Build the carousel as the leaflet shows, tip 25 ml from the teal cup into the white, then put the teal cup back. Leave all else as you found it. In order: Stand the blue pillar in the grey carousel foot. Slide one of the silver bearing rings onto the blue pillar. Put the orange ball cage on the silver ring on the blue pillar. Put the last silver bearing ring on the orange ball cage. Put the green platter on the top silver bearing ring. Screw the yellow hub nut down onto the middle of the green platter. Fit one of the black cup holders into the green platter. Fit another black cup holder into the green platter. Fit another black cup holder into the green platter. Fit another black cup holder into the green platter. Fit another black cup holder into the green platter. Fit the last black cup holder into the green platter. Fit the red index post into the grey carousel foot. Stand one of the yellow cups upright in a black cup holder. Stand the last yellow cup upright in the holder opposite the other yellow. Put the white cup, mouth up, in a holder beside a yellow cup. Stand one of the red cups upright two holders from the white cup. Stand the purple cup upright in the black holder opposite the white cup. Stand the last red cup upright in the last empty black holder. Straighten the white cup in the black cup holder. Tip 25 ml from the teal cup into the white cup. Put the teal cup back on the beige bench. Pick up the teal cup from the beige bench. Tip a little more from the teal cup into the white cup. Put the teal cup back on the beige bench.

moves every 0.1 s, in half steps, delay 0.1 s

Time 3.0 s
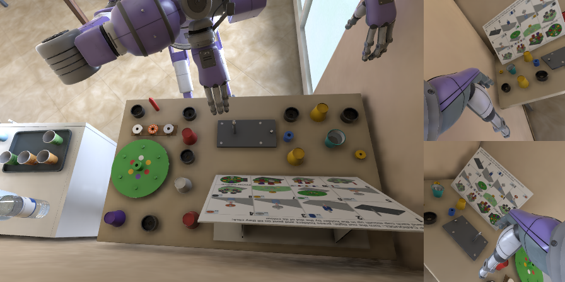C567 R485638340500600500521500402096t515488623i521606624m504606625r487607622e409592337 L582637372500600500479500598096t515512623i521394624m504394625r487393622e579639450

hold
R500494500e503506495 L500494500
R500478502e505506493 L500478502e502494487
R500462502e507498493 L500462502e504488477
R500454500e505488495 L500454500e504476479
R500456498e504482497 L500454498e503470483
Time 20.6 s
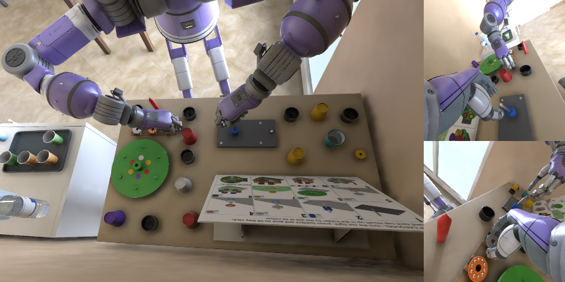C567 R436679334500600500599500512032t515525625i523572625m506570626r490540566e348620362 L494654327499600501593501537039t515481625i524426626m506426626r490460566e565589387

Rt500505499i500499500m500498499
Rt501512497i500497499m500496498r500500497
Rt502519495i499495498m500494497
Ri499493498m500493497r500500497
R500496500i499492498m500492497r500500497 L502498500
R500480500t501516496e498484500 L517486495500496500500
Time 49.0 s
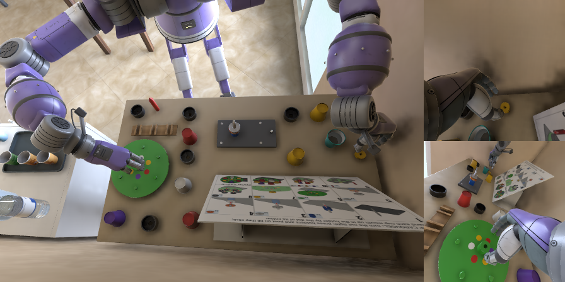C567 R413666299500600500595500469048t515515624i524578626m507578625r490540566e347617364 L586667306507598482407500463038t515480625i523427626m506427626r490460566e561599378

R500540500t500504500i500494500m500495500
R500528500t500504500i500494500m500495500
R500516500t500504500i500494500m500495500
Rt500504500i500494500m500495500
Rt500505500i500493500m500495500
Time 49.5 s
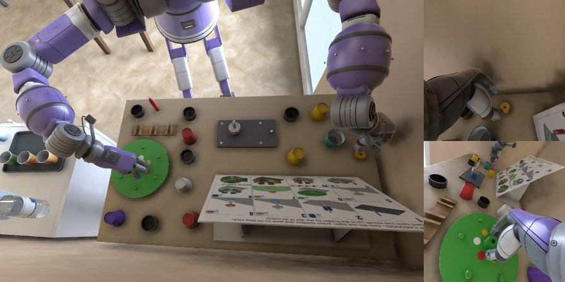C567 R413675299501600500595499468032t515521624i524568626m507569625r490540566e347620364 L586667306507598482407500463038t515480625i523427626m506427626r490460566e561599378

Rt500505500i500493500m500495500
Rt500505500i500499499m500495500
Rt500500499m500495500
Rm500495500
Rt501509498i499493499m500497499
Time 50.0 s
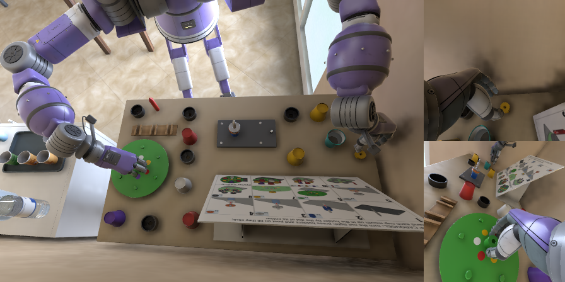C567 R413675299501600500595499468025t515524625i524565626m507563626r490540566e347620364 L586667306507598482407500463038t515480625i523427626m506427626r490460566e561599378

Rt501517496i499491498m499496497r500500497
Rt501513498i499494499m499498498
R500496500t501514497i499492498m500496498r500500497
R500480500t502516497i499491498m500494498r500500497
R500462502
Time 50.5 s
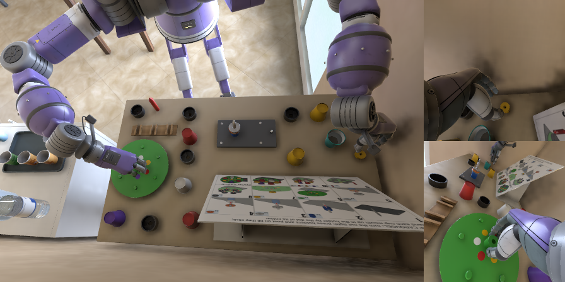C567 R413675299500600500595499468022t515526624i524564626m506563625r490540562e347620364 L586667306507598482407500463038t515480625i523427626m506427626r490460566e561599378

R507450503500502500500t502517496i498490497r500500497 L500498500
R517444505500504500500t502518495i498489496m500493497r500501497
R541444513500506500500t502520494i498488496m500492496e508478488
R565448522500510500500t502521494i498487496r500501498
R581456527500514500500r500501498
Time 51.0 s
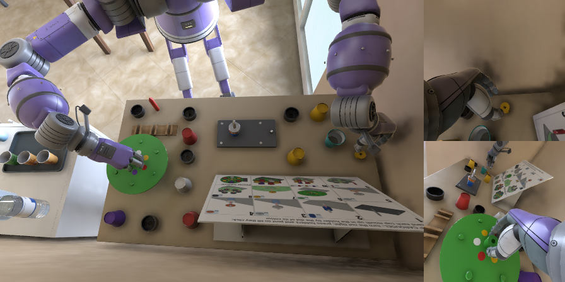C567 R418663301501600499594499466022t515526625i524564626m507562625r490541558e347616363 L586667306507598482407500463038t515480625i523427626m506427626r490460566e561598377

R589460530500516500500m499492497
R593464531500520500500r500501499
R591470531502524498500e537480460
R591472531502526498500e545474457
R594472533500528500500e558470450 L500500500
